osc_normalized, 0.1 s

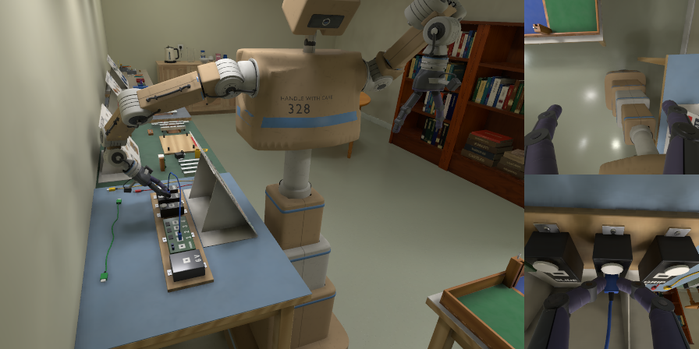R -154 -472 65, -1 70 -72, -100 0 1, 11, tips 0 -14 145, 0 13 145. L 380 152 450, 0 0 -100, 0 -100 0, 126, tips 0 75 146, 0 -74 147. Base. Camera 1049 -574 705, -84 34 -43, 36 93 4

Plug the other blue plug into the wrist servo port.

[0.000, -0.001, 0.008, 0.000, 0.000, 0.000, 0.99, 0.000, 0.000, 0.000, 0.000, 0.000, 0.000, 0.000, 0.000, 0.000, 0.000, 0.000, 0.000, -1.00, 0.000, 0.000, 0.000, 0.000, 0.000, 0.000, 0.000, 0.000, 0.000]
